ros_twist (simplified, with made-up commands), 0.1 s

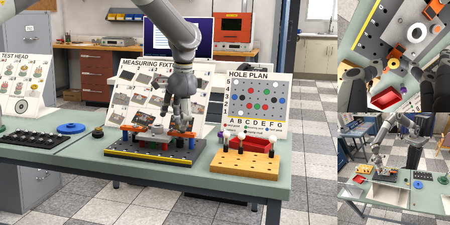R 722 -34 84, 3 8 -100, 40 91 8, 23, tips 0 -25 176, 30 107 171, 0 22 178, -30 103 173. Base. Camera -62 -912 440, 62 74 -26, 77 -64 1

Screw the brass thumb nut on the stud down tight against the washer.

twist: {linear: {x: -0.002, y: 0.008, z: -0.001}, angular: {x: 0.03, y: 0.01, z: -1.89}}
gripper: {position: 0.008}
thumb: {thumb_x: 0.000, thumb_y: 0.000, thumb_z: 0.000}
index: {index_x: 0.000, index_y: 0.000, index_z: 0.000}
middle: {middle_x: 0.000, middle_y: 0.000, middle_z: 0.000}
ring: {ring_x: 0.000, ring_y: 0.000, ring_z: 0.000}
cmd_vel: {linear: {x: 0.000, y: 0.000}, angular: {z: 0.00}}
